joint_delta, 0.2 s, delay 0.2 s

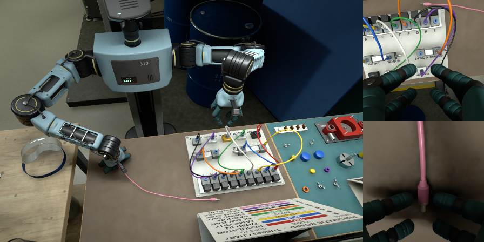R joints 93 38 -109 106 94 -82 124, 407 -146 862, -16 -10 -98, 53 -85 0, 20, tips 19 -18 109, 19 18 109, -19 18 109, -19 -19 109. L joints 117 62 -83 99 -74 113 -57, 444 297 1175, 11 -2 -99, -15 -99 0, 17, tips 19 16 131, 19 -17 131, -19 -17 131, -19 17 131. Torso joints 680. Base. Camera 853 59 1786, -56 11 -82, 16 99 3

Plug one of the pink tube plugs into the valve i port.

R494497498495495505499501t500499500i500500500m500500500r500500500 L500500500499500500500501t500500500i500500500m500500500r500500500 B500500500
